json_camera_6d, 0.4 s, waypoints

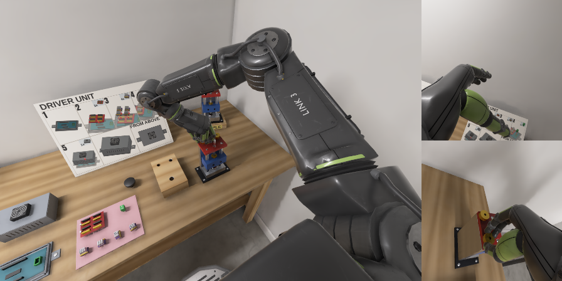R -30 -3 576, 12 70 70, 99 -5 -12, 14, tips 14 33 123, 24 62 125, 6 61 125, -10 41 58, -21 41 53. L -349 -128 92, 25 -33 91, 83 55 -3, 96, tips 15 12 123, 21 -106 124, 4 -106 125, -13 -107 122, -28 -104 102. Base. Head -29 45. Camera 583, 0 -70 -71
{"right": {"position": [-0.030, -0.003, 0.576], "rotation": [0.044, -0.713, 0.700, 0.992, -0.053, -0.117], "gripper": 0.014, "thumb": [0.014, 0.033, 0.123], "index": [0.024, 0.062, 0.125], "middle": [0.006, 0.061, 0.125], "ring": [-0.010, 0.041, 0.058], "little": [-0.021, 0.041, 0.053]}, "left": {"position": [-0.349, -0.128, 0.092], "rotation": [0.493, -0.767, -0.411, 0.834, 0.551, -0.026], "gripper": 0.096, "thumb": [0.015, 0.012, 0.123], "index": [0.021, -0.106, 0.124], "middle": [0.004, -0.106, 0.125], "ring": [-0.013, -0.107, 0.122], "little": [-0.028, -0.104, 0.102]}, "base": [0.000, 0.000, 0.000], "head": [-0.500, 0.787]}

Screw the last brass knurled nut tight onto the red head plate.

{"right": {"position": [-0.028, -0.003, 0.576], "rotation": [0.849, -0.373, 0.374, 0.524, 0.519, -0.675], "gripper": 0.000, "thumb": [0.018, 0.059, 0.113], "index": [0.021, 0.048, 0.120], "middle": [0.006, 0.048, 0.119], "ring": [-0.011, 0.042, 0.057], "little": [-0.021, 0.041, 0.052]}, "left": {"position": [-0.347, -0.128, 0.091], "rotation": [0.495, -0.765, -0.411, 0.833, 0.552, -0.025], "gripper": 0.096, "thumb": [0.015, 0.012, 0.123], "index": [0.021, -0.106, 0.124], "middle": [0.004, -0.106, 0.125], "ring": [-0.013, -0.107, 0.122], "little": [-0.028, -0.104, 0.102]}, "base": [0.000, 0.000, 0.000], "head": [-0.500, 0.787]}
